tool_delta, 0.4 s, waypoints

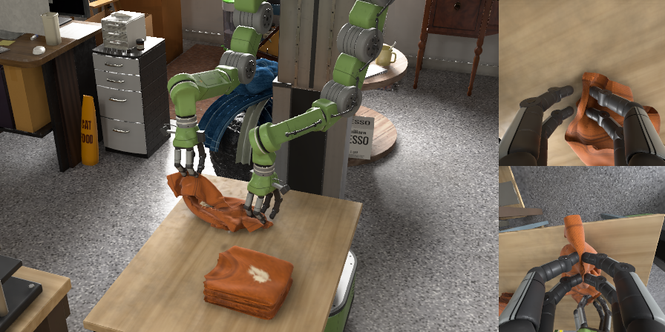R -163 908 1515, 6 99 -12, 41 9 91, 0, tips 19 -8 144, 18 7 143, -18 9 144, -18 -6 143. L 48 1010 1444, -1 100 -1, -69 -1 -73, 22, tips 18 17 145, 18 -20 146, -18 -20 146, -18 15 144. Base. Camera 1024, 0 50 86, 100 -1 0

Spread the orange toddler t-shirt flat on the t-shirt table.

R500499501500500500500t500521489i500471482m500470482r500529481 L501500504501500500478t500486495i500523490m500523491r500481493 B500500500
